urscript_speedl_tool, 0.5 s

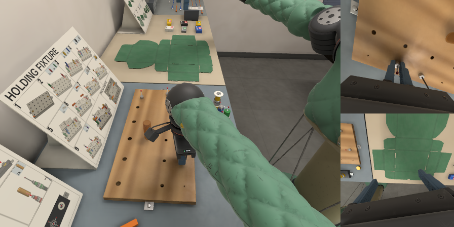R 53 243 984, 0 100 0, -22 0 98, 110. L 36 498 356, 0 100 0, -12 0 99, 13. Base. Camera 516, 0 67 74, 100 -1 0

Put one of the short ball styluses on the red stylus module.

speedl(in_tool([-0.001, 0.000, -0.001, 0.00, 0.00, 0.00]), a=5) # right
rq_move(0) # right
speedl(in_tool([-0.117, -0.006, -0.132, 0.00, 0.00, -1.21]), a=5) # left
rq_move(255) # left
set_base([0.000, 0.000, 0.000])
